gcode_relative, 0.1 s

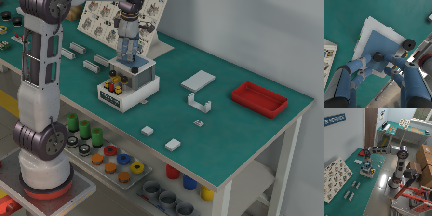R 758 47 160, -3 7 -100, -87 -49 -1, 29, tips 18 -23 147, 18 22 146, -18 22 146, -18 -22 146. Base. Camera -389 -1053 1100, 62 51 -59, 64 -76 2

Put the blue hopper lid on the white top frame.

G91 G1 X0.8 Y-1.1 Z8.8 A0.0 B0.0 C0.0 S30.6
M100 (index) 0.0 1.6 -0.8
M100 (middle) 0.0 1.6 0.2
M100 (ring) 0.0 -1.4 -0.1
